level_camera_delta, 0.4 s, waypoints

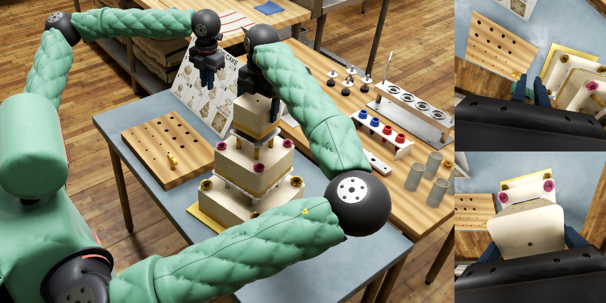R 92 734 1010, 0 100 0, 76 0 -66, 102. L -56 797 1234, 0 100 0, 78 0 -63, 16. Base. Camera 1151, 1 66 75, 100 -1 0

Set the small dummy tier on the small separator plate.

R498499500500500500486 L499499499500500500500 B500500500
